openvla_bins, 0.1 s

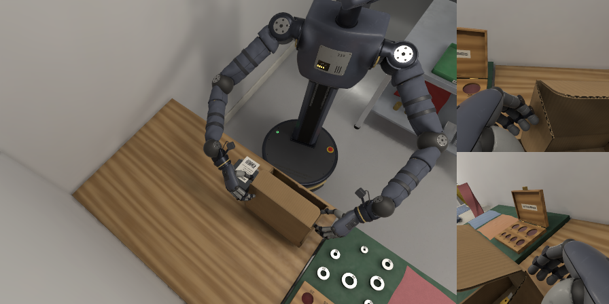R 95 141 1205, 85 36 39, -15 87 -47, 51, tips 15 14 125, 21 80 125, 4 80 125, -13 81 122, -27 83 109. L 343 252 1141, -58 -1 82, 53 -77 36, 45, tips 15 -17 124, 21 -76 125, 4 -77 126, -13 -77 121, -27 -79 109. Base. Camera 1386, -5 -44 -89

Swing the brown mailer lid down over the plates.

129 127 129 126 127 130 133 128 128 128 128 128 128 128 128 128 128 128 128 128 128 128 130 127 129 128 128 128 118 128 128 128 128 128 128 128 128 128 128 128 128 128 128 128 128 128 128
